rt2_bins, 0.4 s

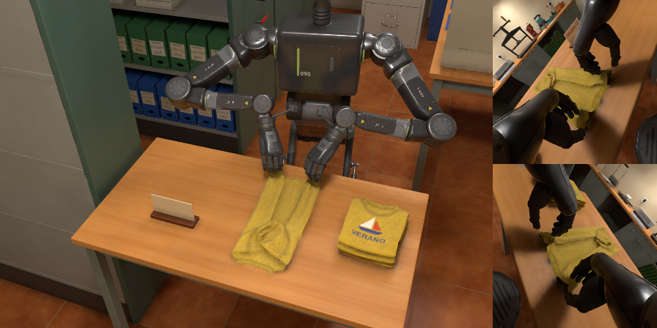R 290 -114 54, -6 -3 -100, 91 42 -7, 28, tips 15 25 125, 21 68 125, 4 68 126, -13 69 122, -28 71 109. L 312 33 56, 0 0 -100, -75 66 0, 28, tips 15 -26 125, 21 -69 125, 4 -69 126, -13 -69 122, -28 -71 109. Base. Camera 1717 157 1260, -75 -20 -64, -22 98 -5

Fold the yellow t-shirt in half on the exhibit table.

0 128 128 128 128 128 128 180 128 128 128 128 128 128 128 128 128 128 128 128 128 128 128 130 128 127 128 128 128 180 128 128 128 128 128 128 128 128 128 128 128 128 128 128 128 128 128 128
